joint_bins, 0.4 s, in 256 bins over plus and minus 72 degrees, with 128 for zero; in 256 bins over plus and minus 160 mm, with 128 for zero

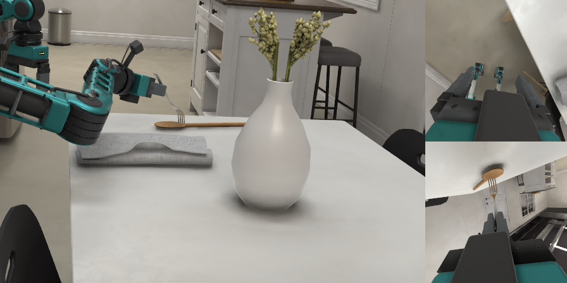R joints 62 44 -63 90 8 -49 -114, 694 -257 856, 96 -6 -27, 6 100 0, 9. L joints 92 7 -83 77 91 -98 70, 472 -25 829, 0 0 -100, 0 -100 0, 94. Torso joints 15. Camera -680 -1353 1232, 80 53 -27, 57 -81 8

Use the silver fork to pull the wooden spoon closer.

128 136 129 142 136 118 127 0 128 128 128 128 128 128 128 255 128
